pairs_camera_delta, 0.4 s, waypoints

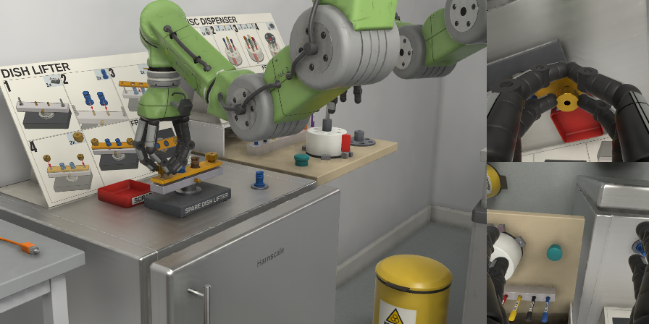R 214 -136 1437, -1 96 27, -53 22 -82, 126, tips 18 -74 147, 18 74 147, -18 74 147, -18 -74 147. L -144 6 1180, -1 96 27, -84 14 -52, 0, tips 18 3 146, 18 -7 146, -18 -18 146, -18 17 146. Base. Camera 422, 1 -96 -27

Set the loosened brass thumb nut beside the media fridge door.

R: position x=+0 y=+0 z=+0 rotation rx=+0.1 ry=+0.0 rz=+0.0 | L: position x=+7 y=-2 z=+7 rotation rx=+0.1 ry=-28.2 rz=-8.2 grip=+1 thumb thumb_x=+0 thumb_y=-16 thumb_z=-9 index index_x=+0 index_y=+24 index_z=-14 middle middle_x=+0 middle_y=+26 middle_z=-12 ring ring_x=+0 ring_y=-26 ring_z=-12 | base forward=+0 left=+0 turn_left=+0.0
